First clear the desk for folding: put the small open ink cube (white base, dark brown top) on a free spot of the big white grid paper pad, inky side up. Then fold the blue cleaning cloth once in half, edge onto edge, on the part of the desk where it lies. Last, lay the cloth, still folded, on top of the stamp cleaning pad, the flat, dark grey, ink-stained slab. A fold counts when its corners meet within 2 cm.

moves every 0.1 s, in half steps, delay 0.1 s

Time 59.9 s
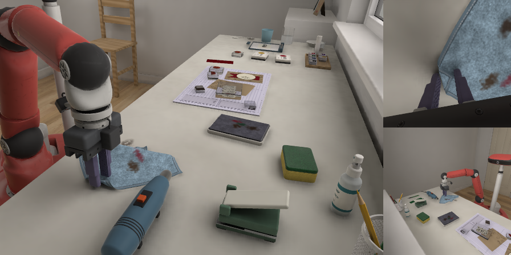C528 R458596373500600500535500594026e396536436

hold
R498486500
R498464500
R501448504
R506440516
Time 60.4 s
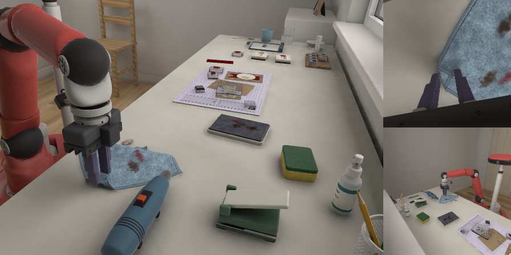C528 R458593373500600500535500594026e396536435

R517452533502498499500
R528478554500496498500
R535500568500496500500
R537508573
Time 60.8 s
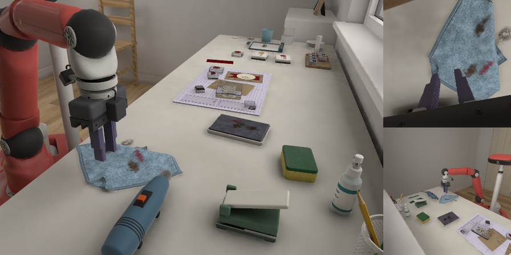C528 R461584380501600500534500594026e396535437

R539510574500498500500
R537510573500496500500
R536508571
R532508562500498500500
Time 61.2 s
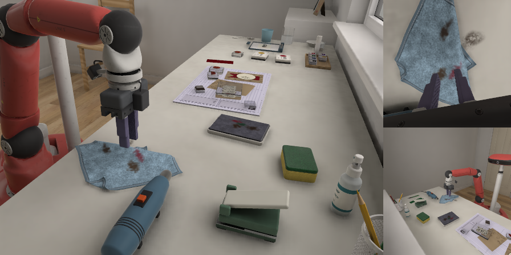C528 R470586396500600500532500595026e396535442

R522506545
R509502521
R500498506502498499500
R498498501
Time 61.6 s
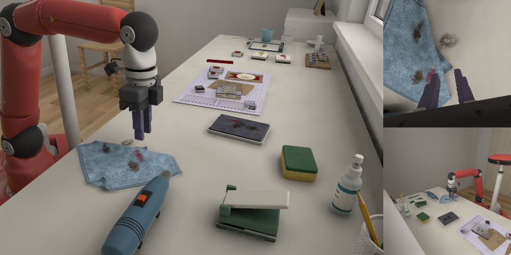C528 R475588405500600499531501595026e397534444

hold
hold
R498512501500500500474
R497526503
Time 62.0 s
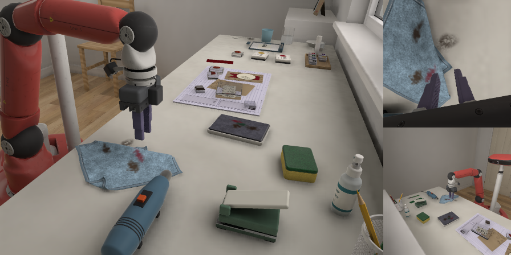C528 R475588405500600501530499595026e396534444

R497532503
R495530503
R495528503
R497526503
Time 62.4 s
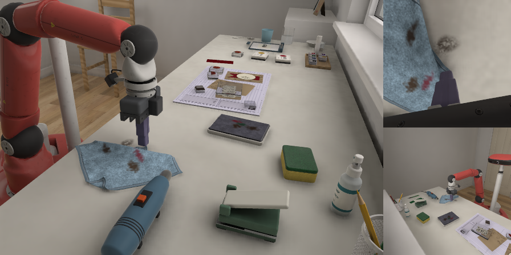C528 R474595406500600501530499595000e396534444

R502516515
R507504529
R509502539
R510502544
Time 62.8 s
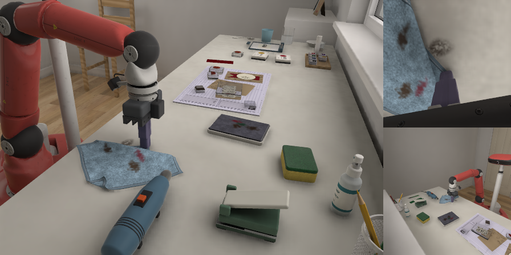C528 R475597409500600500530500595000e396534445

R509502546
R511502546500502500500
R513502547500504500500
R518502544500506500500
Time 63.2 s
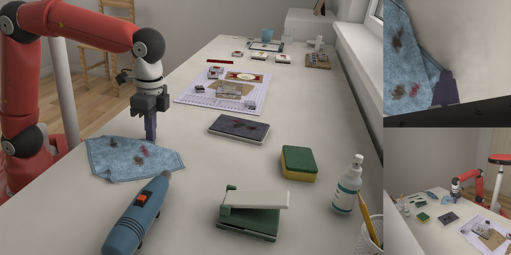C528 R478597418500600500531500595000e395534447

R522502543500508500500
R525502539502510500500e522506512
R528502538502514500500
R530502536500516500500
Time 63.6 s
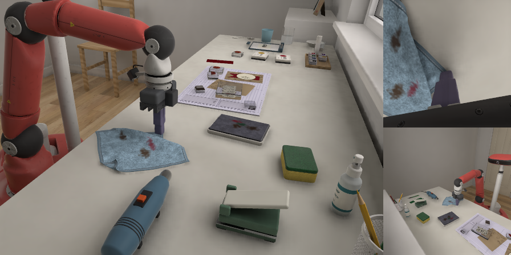C528 R483597427500600500537500593000e398534449

R531502532500518500500
R533502531500518498500
R532502531500518498500
R528502528500516500500
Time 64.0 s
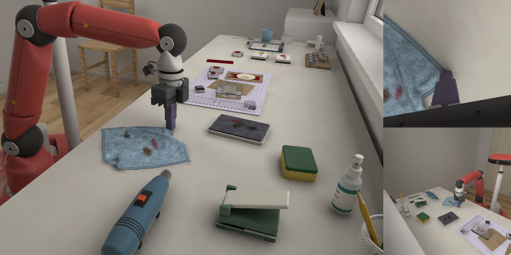C528 R490597433500600500549500587000e403536450

R516502518502510500500
hold
R500502502
hold
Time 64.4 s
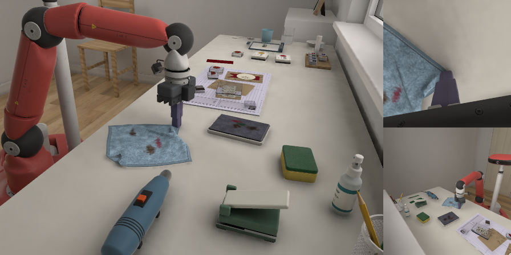C528 R493597436500600500554500584000e406537451

hold
R497502512500494500500
R496502524500488500500
R495502530500486500500
R495498530500488500500
R495478519500492500500
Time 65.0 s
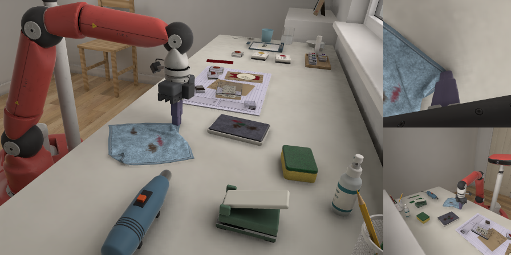C528 R492597440500600500548500588000e405537451

R495454505
R485440484
R473444467500502500500
R457464442500504500500
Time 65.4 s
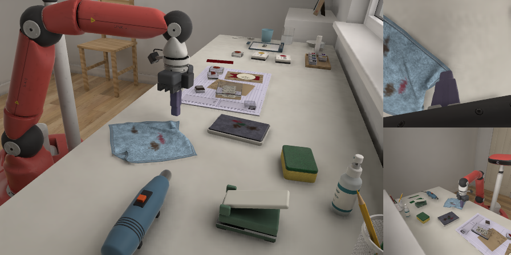C528 R491590441500600500545500589000e404536452

R443486422500506500500
R437498414500506500500
R437500414500506500500
R435502414500506500500
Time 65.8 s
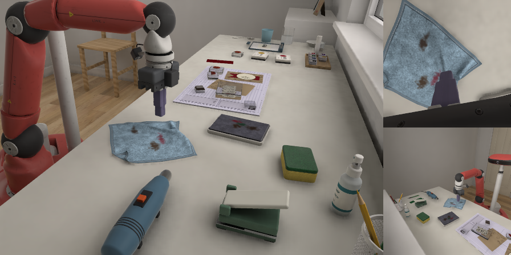C528 R481586426500600500549500587000e397534449

R435502412500506500500
R437500414500506500500
R438500417500506500500
R446500427498506500500
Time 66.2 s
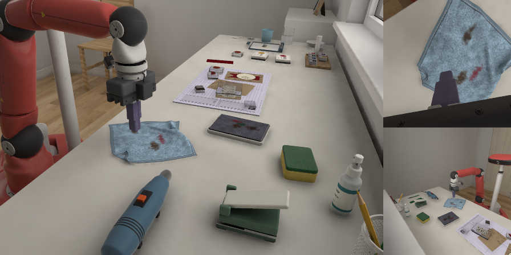C528 R468586407500600501552499585000e390533447

R455500441
R473500468500502502500
hold
hold
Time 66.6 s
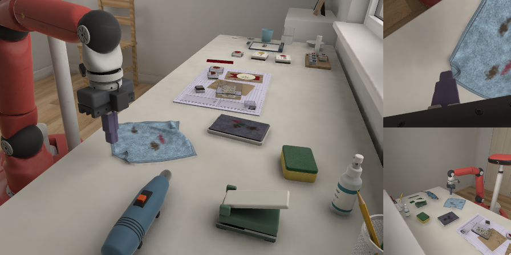C528 R459586394500600500555500584000e388532445

R500498500
R498498500
R501498502500498498540
R517498515500486498540
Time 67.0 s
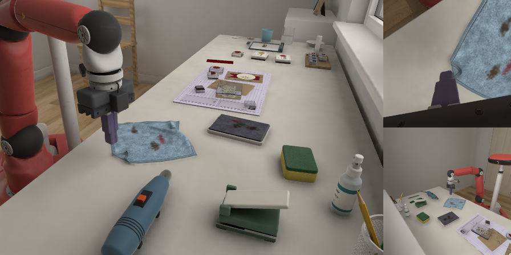C528 R459586394500600500555500584000e388532445

R534496527500470500540
R550496539500458500540
R557496545500450500540
R561496546500448500540
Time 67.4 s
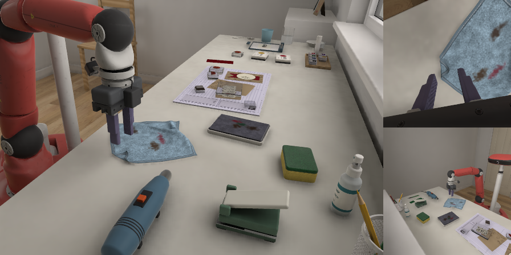C528 R466586399500600500538500592045e391533445

R561496546500448500500
R562498548500448498500
R564502549500448498500
R566506549500450500500
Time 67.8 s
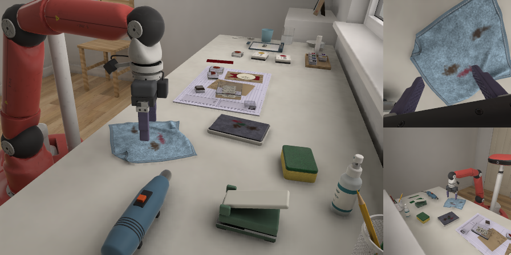C528 R479586409500600501500499600085e399535444

R566512547500456500500
R560514542500462498500
R547510534500470498500e542518506
R526504521499484498500
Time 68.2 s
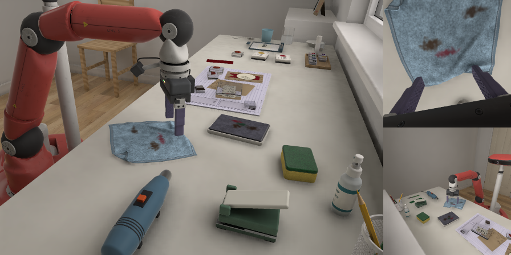C528 R493588419499600501467499594085e410540443

hold
R498498500
hold
hold
